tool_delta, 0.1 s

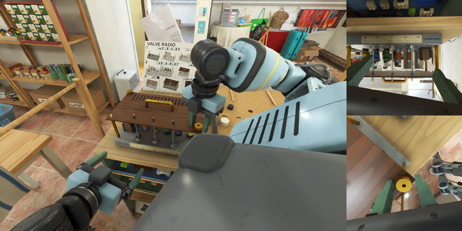R 81 319 331, 0 100 0, 69 0 -72, 39. L -148 372 226, 21 45 87, -92 -20 33, 110. Base. Head -55 40. Camera 1326, 0 64 77, 100 0 0

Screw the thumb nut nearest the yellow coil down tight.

R500500500500500499500 B500500500 E500500
